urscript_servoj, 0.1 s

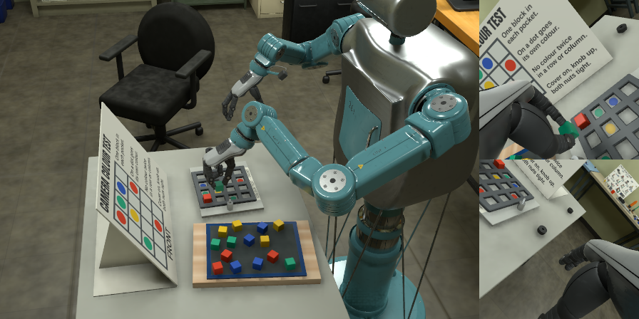R joints -3 52 10 144 44 -93 35, 353 -323 78, -11 0 -99, 99 0 -11, 96, tips 15 -12 123, 21 106 124, 4 106 125. L joints 74 12 -74 95 32 -92 72, 534 2 85, -1 1 -100, -100 0 1, 8, tips 15 -30 124, 16 -60 125, 6 -45 63. Torso joints 300. Base. Camera 837 1112 1024, -25 -76 -60, -95 30 2
servoj([-0.0554, 0.9001, 0.1818, 2.5128, 0.7736, -1.6270, 0.6039]) # right
rq_move(0) # right
set_thumb([0.015, -0.012, 0.123]) # right
set_index([0.021, 0.106, 0.124]) # right
set_middle([0.004, 0.106, 0.125]) # right
servoj([1.2894, 0.2139, -1.2950, 1.6615, 0.5568, -1.6125, 1.2653]) # left
rq_move(235) # left
set_thumb([0.015, -0.030, 0.124]) # left
set_index([0.016, -0.060, 0.125]) # left
set_middle([0.006, -0.045, 0.063]) # left
set_torso([0.300])
set_base([0.000, 0.000, 0.0000])

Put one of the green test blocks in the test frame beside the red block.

servoj([-0.0564, 0.8990, 0.1814, 2.5128, 0.7729, -1.6258, 0.6039]) # right
servoj([1.3028, 0.1051, -1.3085, 1.4793, 0.5544, -1.4943, 1.1868]) # left
rq_move(255) # left
set_thumb([0.016, -0.043, 0.120]) # left
set_index([0.018, -0.047, 0.121]) # left
set_base([0.000, 0.000, -0.0001])
